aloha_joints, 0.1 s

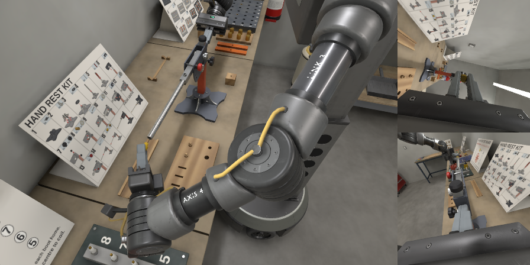R joints 41 50 -79 127 -17 -13 -129, 383 -55 264, 22 88 -42, 97 -24 0, 0. L joints 43 56 -69 47 -47 87 103, 500 425 250, 26 -96 3, 1 4 100, 16. Torso joints 939. Base. Camera 329 781 771, 5 -64 -77, -100 -9 1
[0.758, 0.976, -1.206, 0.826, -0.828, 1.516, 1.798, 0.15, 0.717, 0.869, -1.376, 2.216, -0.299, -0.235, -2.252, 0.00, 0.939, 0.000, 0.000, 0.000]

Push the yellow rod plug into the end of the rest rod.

[0.735, 0.978, -1.152, 0.860, -0.863, 1.475, 1.781, 0.06, 0.717, 0.869, -1.376, 2.215, -0.299, -0.235, -2.252, 0.00, 0.939, 0.000, 0.000, 0.000]
